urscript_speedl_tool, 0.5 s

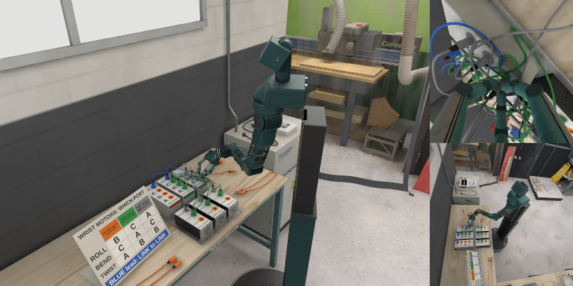R -106 1105 1634, -60 72 -34, 73 34 -59, 10, tips 0 -16 152, 8 4 150, -13 8 152. Base. Camera 1252, -1 48 88, 100 2 0

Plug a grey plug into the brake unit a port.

speedl(in_tool([-0.008, -0.004, 0.009, 0.00, 0.00, 0.00]), a=5)
rq_move(255)
set_thumb([0.000, 0.000, 0.000])
set_index([0.000, 0.000, 0.000])
set_middle([0.000, 0.000, 0.000])
set_base([0.000, 0.000, 0.000])
